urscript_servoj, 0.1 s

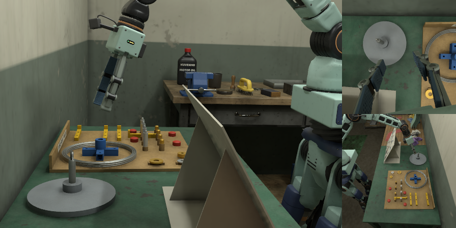R joints -8 41 7 79 -6 40 0, 690 153 1069, 33 9 -94, 28 -96 0, 66. Torso joints 455. Base. Camera 640 1147 1249, -12 -97 -21, -99 11 4
servoj([-0.1411, 0.7182, 0.1247, 1.3827, -0.0988, 0.6975, -0.0019])
rq_move(134)
set_torso([0.455])
set_base([0.000, 0.000, 0.0000])

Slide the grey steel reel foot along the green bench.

servoj([-0.1936, 0.7908, 0.1082, 1.3035, -0.1104, 0.6944, 0.0422])
rq_move(136)
set_base([0.000, 0.000, -0.0003])
